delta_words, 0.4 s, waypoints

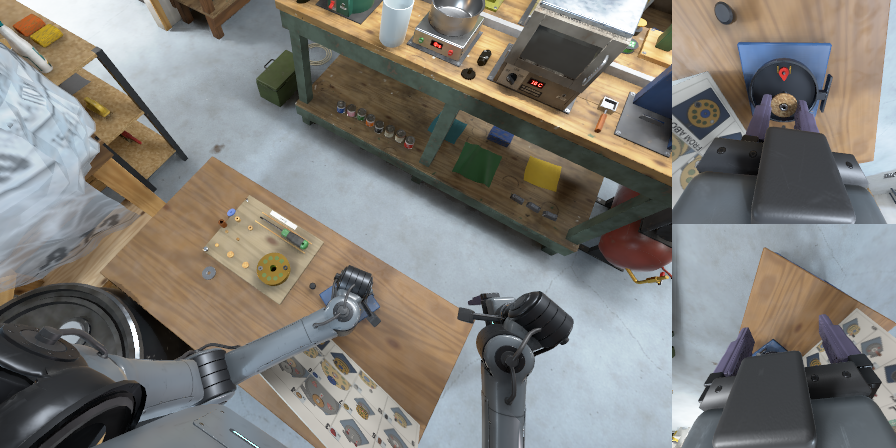R 331 713 39, 0 100 0, 5 0 -100, 94. L 43 882 127, 0 100 0, 92 0 40, 36. Base. Camera 965, 0 93 38, 100 0 0

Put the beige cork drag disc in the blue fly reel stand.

R right 0 L down 5 close 35 B500500500
